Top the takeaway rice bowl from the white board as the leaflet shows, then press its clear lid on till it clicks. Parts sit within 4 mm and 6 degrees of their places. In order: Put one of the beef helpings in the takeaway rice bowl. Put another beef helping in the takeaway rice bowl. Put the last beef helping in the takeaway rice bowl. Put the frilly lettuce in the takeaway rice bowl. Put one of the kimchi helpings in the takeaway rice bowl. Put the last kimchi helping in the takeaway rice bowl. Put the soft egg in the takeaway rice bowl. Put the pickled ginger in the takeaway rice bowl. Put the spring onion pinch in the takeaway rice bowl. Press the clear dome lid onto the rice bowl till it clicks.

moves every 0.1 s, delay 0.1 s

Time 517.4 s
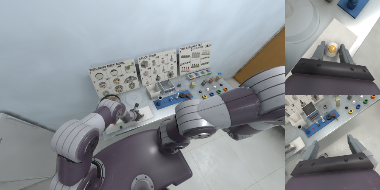C556 R599647318507575566600499490094e566541277 L496710344540579547576500435048e465599297

L461480514
L454483517
L454484516
L455485516
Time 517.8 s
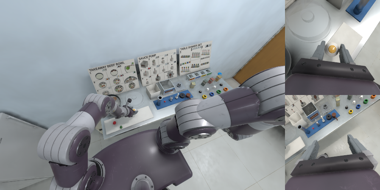C556 R599647318507575566600499490094e566541278 L482702350540579547576500435048e454591300

L455487517
L454490518
L452492517
L450495517500499501500
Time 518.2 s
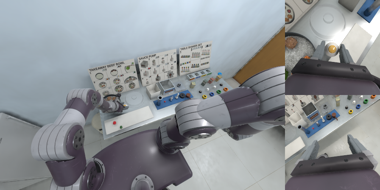C556 R599647318507575566600499490094e566541278 L463696357541579547576499435048e441587303

L449498519
L451499519
L457500516
L466502513
